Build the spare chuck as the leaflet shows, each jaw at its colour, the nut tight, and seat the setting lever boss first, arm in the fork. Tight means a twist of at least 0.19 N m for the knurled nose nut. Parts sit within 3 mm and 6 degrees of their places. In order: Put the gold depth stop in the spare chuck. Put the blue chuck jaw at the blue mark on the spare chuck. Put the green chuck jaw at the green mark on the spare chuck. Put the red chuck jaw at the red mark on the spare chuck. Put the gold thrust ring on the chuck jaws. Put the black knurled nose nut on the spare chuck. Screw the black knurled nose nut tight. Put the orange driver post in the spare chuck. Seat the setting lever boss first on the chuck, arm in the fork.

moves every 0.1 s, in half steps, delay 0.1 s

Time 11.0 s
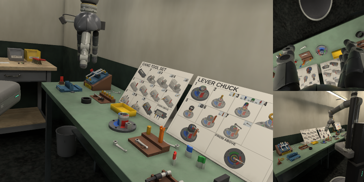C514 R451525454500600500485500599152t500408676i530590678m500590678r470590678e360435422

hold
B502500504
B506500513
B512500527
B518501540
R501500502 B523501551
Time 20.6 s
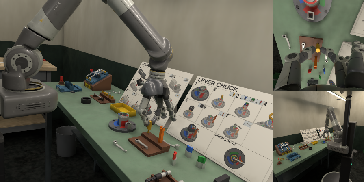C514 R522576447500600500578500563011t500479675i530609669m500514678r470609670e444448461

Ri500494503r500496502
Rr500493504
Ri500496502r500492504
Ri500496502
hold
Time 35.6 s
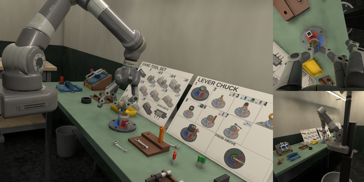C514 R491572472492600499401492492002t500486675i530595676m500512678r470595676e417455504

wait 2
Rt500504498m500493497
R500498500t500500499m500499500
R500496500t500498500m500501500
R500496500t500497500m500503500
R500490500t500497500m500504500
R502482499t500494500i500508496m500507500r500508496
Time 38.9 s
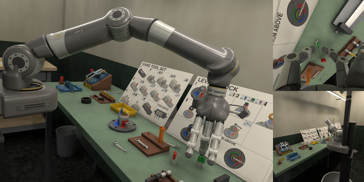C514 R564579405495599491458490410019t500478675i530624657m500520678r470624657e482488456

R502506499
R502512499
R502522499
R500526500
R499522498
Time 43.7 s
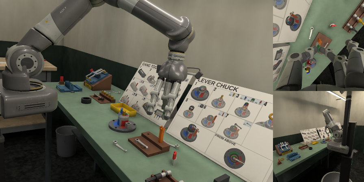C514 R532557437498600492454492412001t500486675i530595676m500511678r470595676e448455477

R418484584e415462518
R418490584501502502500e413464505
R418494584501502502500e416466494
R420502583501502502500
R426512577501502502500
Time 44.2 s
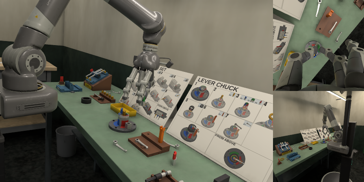C514 R510553459497600493453492412001t500486675i530595676m500511678r470595676e423444479

R441526560
R460534542
R478532525
R492524510
R498512501
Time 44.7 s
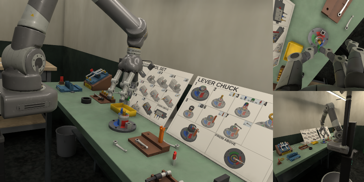C514 R495560474497600493452492413001t500486675i530595676m500511678r470595676e413441478

hold
hold
hold
hold
R501502502
R499506503498500501500
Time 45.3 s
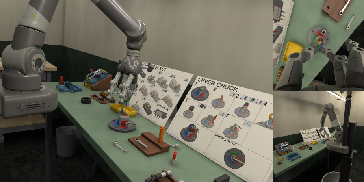C514 R495562474497600493452492413001t500486675i530595676m500511678r470595676e413441479

R500510504495500503500
R502514503495498503500
R502520503
R500526500
R499528498
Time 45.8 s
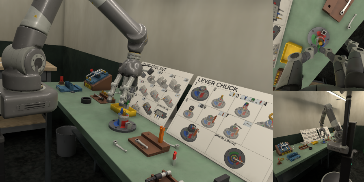C514 R495565475495599490453489412001t500486675i530595676m500511678r470595676e416443483

R499528498
R499522498
R499514498
R500506500
hold
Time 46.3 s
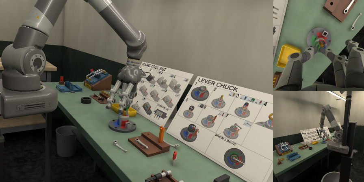C514 R495572475495599490453489412001t500486675i530595676m500511678r470595676e419446487

hold
hold
hold
Rt500504499m500492497
R500498500t500501500m500499500
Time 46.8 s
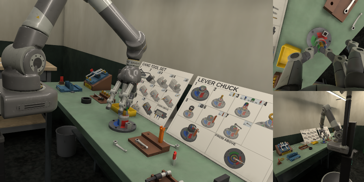C514 R495572475495599490453489412001t500486675i530595676m500511678r470595676e419446487

R500496500t500498500m500501500
R500496500t500497500m500503500
R500490500t500496499m500504499
R499484498t500493500i500509496m500508500r500508496
R500478493500498500500i500517491m500507500r500517491
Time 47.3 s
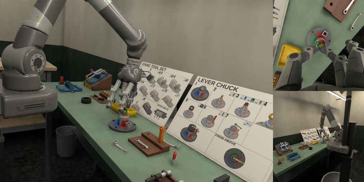C514 R495571475495599490453489412007t500483676i530595676m500514678r470595676e418445486

R505474485500492500500i500518489r500523486
R513478468500476500500t500498500i500514491
R520484450498458501500i500512491r500513490
R529490433500446500500i500511491r500508493
R537494420500438500500r500506495
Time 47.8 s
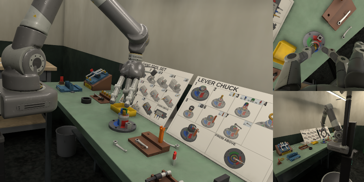C514 R499565466497599489475489404020t500477676i530618663m500521678r470620661e417443480

R545498410500436500500
R552504409500438500500
R555508407500442500500i500503497
R558510407501444497500
R559512409501444497500
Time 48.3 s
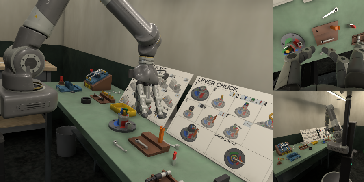C514 R513566441503599490533490406020t500477676i530619662m500521678r470625657e429443471

R562514410499444498500i500506494
R564518413499444498500
R564522418501442497500
R563524423501438497500
R559528432501440497500
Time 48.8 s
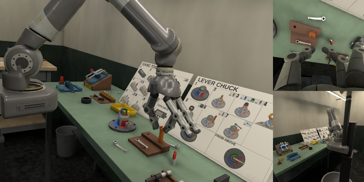C514 R530571418508600494578490438020t500477676i530619662m500521678r470625657e447450460

R550532448499454498500
R539532461499468498500
R525528480501484497500
R511522491
hold
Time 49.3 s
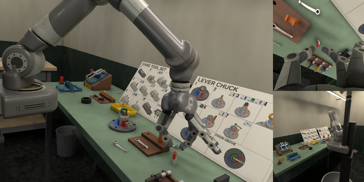C514 R541579406509600497594490466020t500477676i530619662m500521678r470624657e459459449

R499502503
R499500503500500500500
hold
hold
R501506502
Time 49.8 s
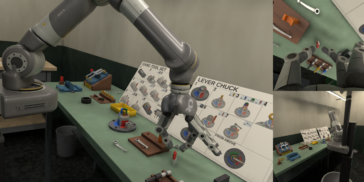C514 R541580406510599497594490466020t500477676i530619662m500521678r470625657e460459448

R501512502
R502522503
R502526503499498498500
R501522502
R500514500500500500500
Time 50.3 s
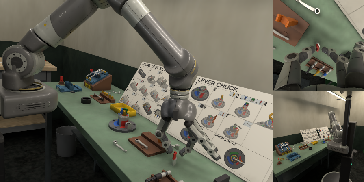C514 R542584407510599497594489467020t500477676i530619662m500521678r470624657e462461448

hold
hold
hold
R498500501
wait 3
Rt500505500m500495500
hold
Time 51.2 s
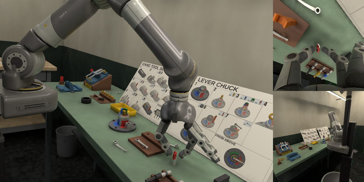C514 R542586407510599497594489467020t500477676i530619662m500521678r470624657e463462448

Rm500495500
Rt500505500m500494500
Rt500505500m500495500
Rm500494500
Rt500502500m500499500
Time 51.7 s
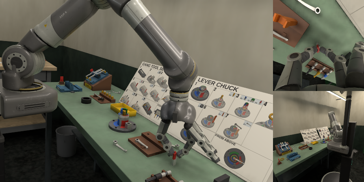C514 R542586407510599497594489467006t500484676i530619662m500513679r470624657e463462448

Rt500503498i500505496m500494497
Rt500506497i500502499m500489495r500496504
Rt500509496i500497503m500484493r500491507
R500496500i500492506m500486494r500491507
R500492500i500492506m500486494r500492506
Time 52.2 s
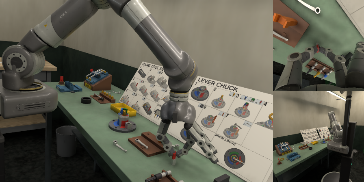C514 R542586407510599497594490467002t500485675i530619662m500511678r470619662e463462448

R500486500i500492506r500492506
R500480500i500492505r500492505
R500478500i500492505r500492505
R500480500r500492505
R500486500i500494503r500492505
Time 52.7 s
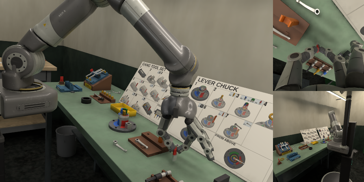C514 R542581407510599497594489467002t500485675i530606671m500511678r470607670e461460448

Ri500495503r500492505
Ri500495503r500495503
Ri500495502
Ri500497501
hold
Ri500497501
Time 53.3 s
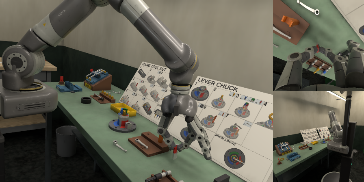C514 R542580407510599497594489467002t500485675i530597675m500511678r470599675e460460449

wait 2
R498488501
R496474505
R485456514500506500500
R470442528500510500500
R452436551498516501500
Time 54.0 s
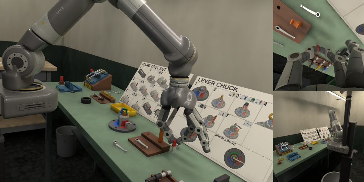C514 R539573409510599496593489464002t500485675i530595676m500511678r470599675e457457450

R437436570498520501500
R430444584501520502500
R427454590501520502500
R427464595499520503500
R427470598499518503500
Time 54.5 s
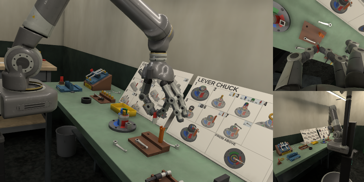C514 R522558430510599494585488448002t500485675i530595676m500511678r470599675e434443458

R429478601500518504500
R430486603500520504500
R435496604499522503500
R440506601501522502500
R452522586501518502500
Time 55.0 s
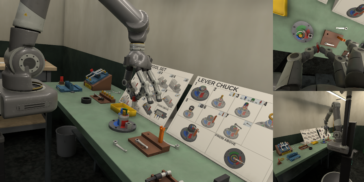C514 R504554455508599492574489434002t500485675i530595676m500511678r470599675e412436456

R468534562501514502500
R483534537
R493526516501502502500
R498512504
R500504500
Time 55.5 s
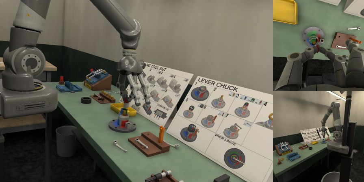C514 R496562469507599492567489426002t500485675i530595676m500511678r470599675e412436458

hold
hold
hold
R500504500501500502500
R500508500503500501500
R502518499503498501500
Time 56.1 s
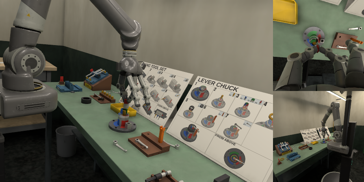C514 R496563469506600492567490426002t500485675i530595676m500511678r470599675e412437459

R499526498
R500530500
R498530501
R498524501
R500516500
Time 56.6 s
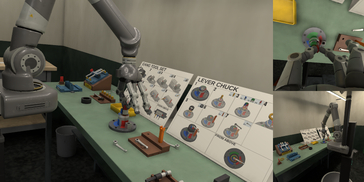C514 R496570469506600493567491427002t500485675i530595676m500511678r470599675e416438462

R500508500
hold
hold
hold
hold
Rt500505498m500494497
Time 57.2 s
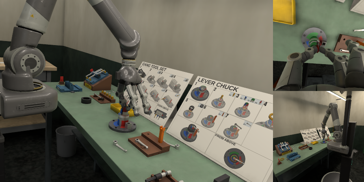C514 R496572469506600494567491427002t500485675i530595676m500511678r470599675e418438463

R500498500t500501500m500499500
R500496500t500498500m500501500
R500494500t500497500m500502500
R500490500t500496500m500503500
R500486500
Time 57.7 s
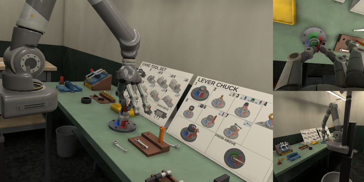C514 R496571469506600493567491427006t500483676i530595676m500513678r470599675e417438463

R500484500i500512494m500503500r500511494
R500484500i500520489m500503500r500518488
R500488500i500520488r500518488
Ri500516489r500509493
Ri500512491r500508494
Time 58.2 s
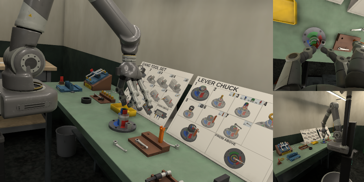C514 R496567469506600494567491427013t500481676i530614666m500517678r470614666e415437461

Rr500506495
Ri500505496r500507494
hold
Rr500504496
Rr500502498
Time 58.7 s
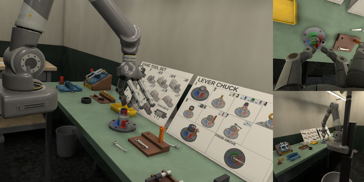C514 R496567469506600494567491427013t500481676i530624657m500518678r470623658e415437461

Rt500499500
Rt500489504m500510503
Rt500469508m500534507
Rt500441505m500552504
Rt500440499m500562497
Rt500452493m500545493
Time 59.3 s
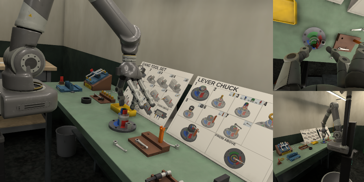C514 R496567469506600494567491427067t500456683i530624657m500546685r470625657e415437461

hold
Rt500487495
Rt500494497
R498500501t500501499m500497500
R496496505500496500500t500510499m500488500
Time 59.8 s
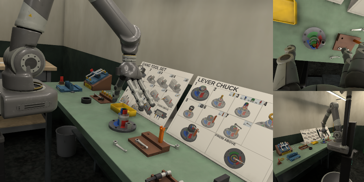C514 R496567469506600494567491427152t500409677i530624657m500590678r470625657e415437461

R492490514500488500500
R483486529501472502500t500510499m500490499
R471488544499458503500t500508499m500490499
R462490559498442501500t500507500m500489500
R455490571498430501500t500506500m500488500
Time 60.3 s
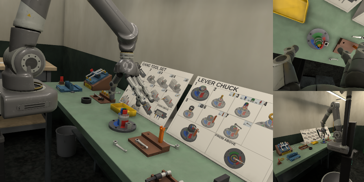C514 R492565476506600495581492442130t500422676i530624657m500575678r470625657e411436458

R452492577498424501500t500507500m500488500
R449496581498424501500t500507500m500488500
R446498583499426503500t500508500m500488500
R445498586499428503500t500508499m500488500
R444498587498430501500t500509500m500488498
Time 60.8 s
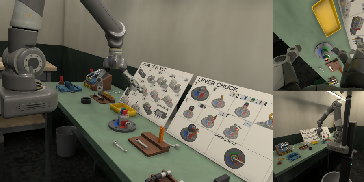C514 R478563497508600498599492510103t500431676i530624657m500557678r470625657e405435456

R443500590498432501500t500509500m500488493
R441502591500434500500t500509500m500488487
R440502592500436500500t500510499m500489484
R440502592500438500500t500510500m500496493
R441504594500438500500t500509498m500497494
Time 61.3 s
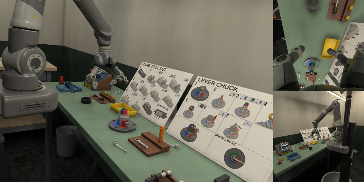C514 R462563522509600501572493569071t500443676i530624657m500537666r470625657e404436460

R441506594500438500500t500512491
R441506594500440500500t500512487
R439506595500440500500t500511484m500500499
R438506593499440498500t500509495i500499501m500494498r500498502
R440506592501440497500t500498501i500500499m500501500r500501500
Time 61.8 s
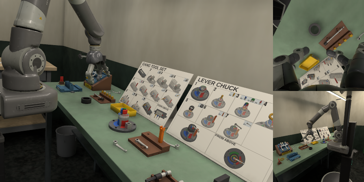C514 R444565548508600505520494598050t500460665i530624657m500534660r470625657e405438472

R440508592502440499500t500500498m500501500
R440508592502440499500t500501499i500500499m500498499r500499500e499520555
R438508593502438499500t500506499i500499501m500490497r500495504
R437510591502436499500t500500499i500505496m500501501r500501499
R440510589502436499500t500499498i500503497r500503497
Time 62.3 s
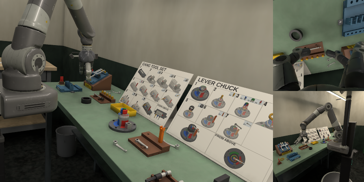C514 R427567574506600508462495592043t500464661i530619662m500530659r470620661e406444488

R443512590503436498500t500498497i500505496m500507502r500507494
R442512588503434498500i500504496
R441512586503432498500
R442514585504430500500r500502498
R445516582503426501500i500503497
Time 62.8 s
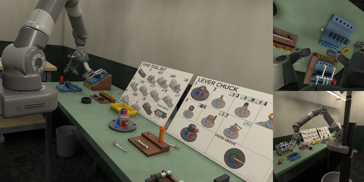C514 R410570599502599511414496550047t500464658i530621660m500534660r470624658e408454504

R447516581503424498500
R447516578504424500500
R448518575504422500500i500503497
R453522572504422500500
R452526567504426502500
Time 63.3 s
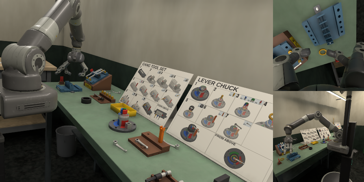C514 R394575621494599511402496479048t500464658i530620661m500535660r470624657e411470522

R459530559504442502500i500503497
R468534546504462500500
R479530527504482500500i500503497
R489522512503494501500i500503497
R498510504i500503497
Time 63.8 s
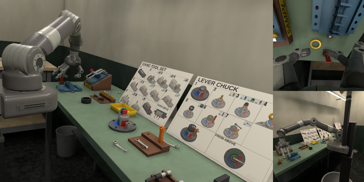C514 R384583635489599508423497437048t500464658i530617663m500535660r470624657e408489535

hold
Ri500505496
Ri500506495
hold
Ri500505496
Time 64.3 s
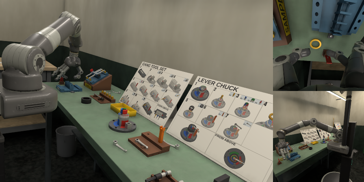C514 R383584635489599509423497436048t500464658i530618663m500535660r470624657e408490535

Ri500505496
hold
Ri500504496
R503506505500502500500i500503497
R504514510500506500500
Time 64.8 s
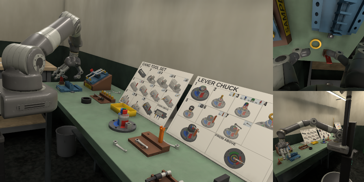C514 R383584635489599509423497437048t500464658i530623659m500535660r470624657e408490535

R505522511500506500500
R504530510500504500500
R501538506
R499542503
R499534498
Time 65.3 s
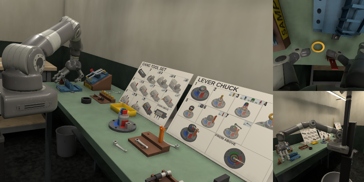C514 R384592638489599509420497439048t500464658i530625657m500535660r470624657e407496538

R501522497
R502510499
hold
hold
hold
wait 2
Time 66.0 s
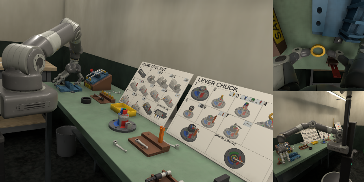C514 R384597638489599509421497439048t500464658i530625657m500535660r470624657e408498538

Rt500504500m500495500
hold
Rm500495500
Rt500506500m500495500
Rt500502499m500498499
Rt500504499i500496503m500495498r500496503
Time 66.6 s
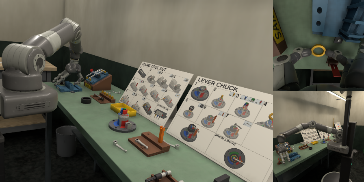C514 R384597638489599509421497439040t500467658i530625657m500530661r470624657e408498538

R500498500i500493506r500493506
R500494500i500493506r500493506
R500488500i500493506m500495498r500492506
R500478500t500504498i500492506m500494498r500492506
R500474500t500505498i500492506m500493498r500492506
R499478498i500492505m500492497r500492505
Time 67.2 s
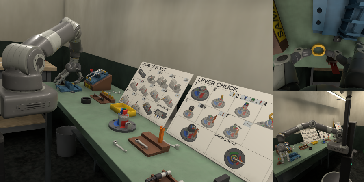C514 R384594638489599509421497439038t500468658i530615665m500530660r470614665e407496538

R500484500i500492505r500492505
Rt500506498i500492505m500491497r500493504
Ri500492505r500492504
Ri500493504r500493504
Rr500494503
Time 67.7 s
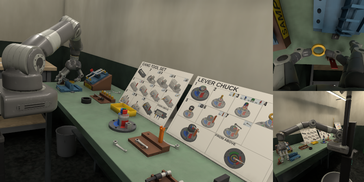C514 R384591638489599509421497439038t500468658i530603672m500530660r470603672e407495537

Rr500494503
Ri500498501r500496501
hold
hold
R501488497500502500500
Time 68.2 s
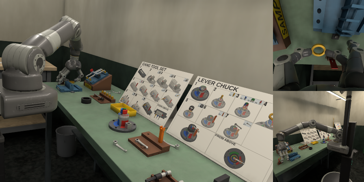C514 R384591638489599509421497439038t500468658i530598675m500530660r470595676e407495537

R505476492500504500500
R514462477500510500500
R524452459500518500500
R541446437500528500500
R552448418498536501500
